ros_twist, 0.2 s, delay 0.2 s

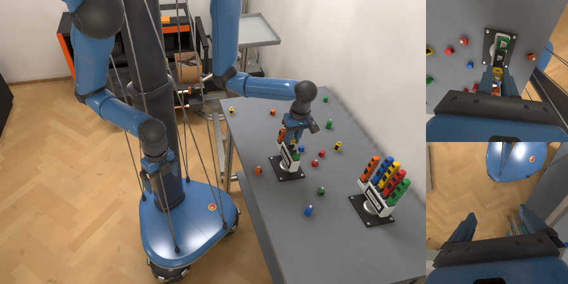R 209 -206 964, 0 0 -100, 0 100 0, 94. L 382 278 951, 0 0 -100, -51 -86 0, 21. Base. Camera 762 -500 1770, -50 48 -72, 68 73 1

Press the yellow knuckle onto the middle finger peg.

right_twist: {linear: {x: 0.000, y: 0.000, z: 0.000}, angular: {x: 0.00, y: 0.00, z: 0.00}}
right_gripper: {position: 0.094}
left_twist: {linear: {x: 0.008, y: 0.000, z: -0.015}, angular: {x: 0.00, y: 0.00, z: 0.00}}
left_gripper: {position: 0.000}
cmd_vel: {linear: {x: 0.000, y: 0.000}, angular: {z: 0.00}}
